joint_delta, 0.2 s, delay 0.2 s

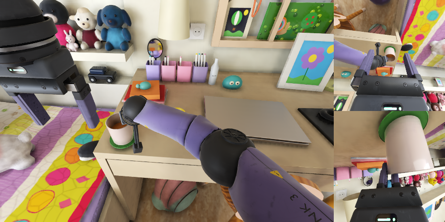R joints 83 -15 -89 44 -126 48 -139, 504 167 86, 56 36 -74, -50 87 5, 7. L joints -8 137 41 114 -41 86 -134, 282 167 298, 0 0 -100, 0 100 0, 68. Torso joints 330. Camera 135 9 445, 76 6 -65, 8 -100 0

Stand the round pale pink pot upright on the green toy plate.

R498503499505498499504493
